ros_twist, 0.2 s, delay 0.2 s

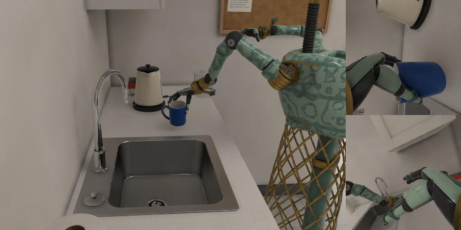R 374 -75 1306, -35 90 -26, 90 40 18, 81, tips 13 -10 103, 18 89 104, 3 90 105. L 490 305 1023, 11 48 -87, -99 -6 -16, 73, tips 14 4 105, 18 -80 105, 3 -82 105. Camera -435 1396 1566, 61 -70 -37, -75 -66 0

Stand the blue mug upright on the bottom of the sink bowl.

right_twist: {linear: {x: 0.000, y: -0.005, z: 0.000}, angular: {x: 0.00, y: 0.00, z: 0.00}}
right_gripper: {position: 0.081}
right_thumb: {thumb_x: 0.000, thumb_y: 0.000, thumb_z: 0.000}
right_index: {index_x: 0.000, index_y: 0.000, index_z: 0.000}
right_middle: {middle_x: 0.000, middle_y: 0.000, middle_z: 0.000}
left_twist: {linear: {x: -0.001, y: -0.001, z: 0.002}, angular: {x: 0.15, y: 0.02, z: 0.00}}
left_gripper: {position: 0.058}
left_thumb: {thumb_x: 0.000, thumb_y: 0.000, thumb_z: 0.000}
left_index: {index_x: 0.000, index_y: 0.000, index_z: 0.000}
left_middle: {middle_x: 0.000, middle_y: 0.000, middle_z: 0.000}
